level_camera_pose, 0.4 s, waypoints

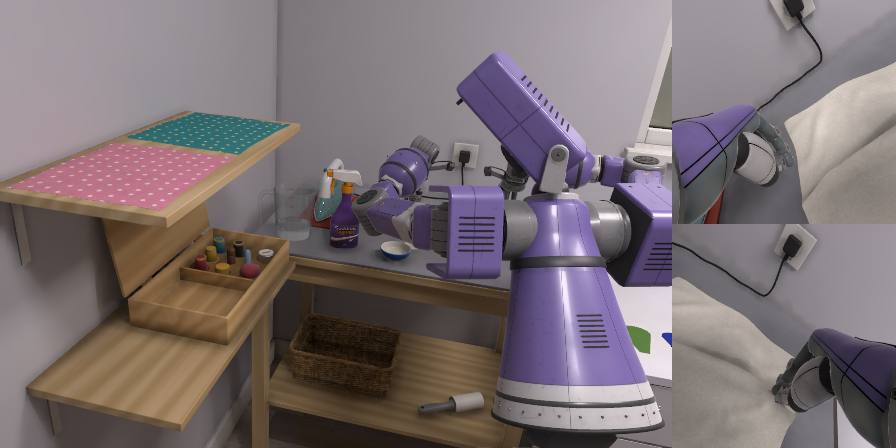R 529 598 1526, 0 100 1, 24 0 97, 0, tips 13 42 124, 21 46 124, 6 50 126, -12 46 122. L 281 598 1584, -4 100 0, -6 0 -100, 0, tips 15 -59 114, 22 -52 121, 4 -51 116, -13 -82 122. Base. Camera 676, 2 40 92, 100 -6 0
R632649631500600501524500597000t500500500i500500500m500500500r500500500 L570650646496600500494500400000t500500500i500500500m500500500r500500500 B500500500

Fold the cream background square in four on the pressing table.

R632650632t507534480i498481489m498488493r500501500 L570650646496600500494500400064t500552511i500465505m500464510r500495499
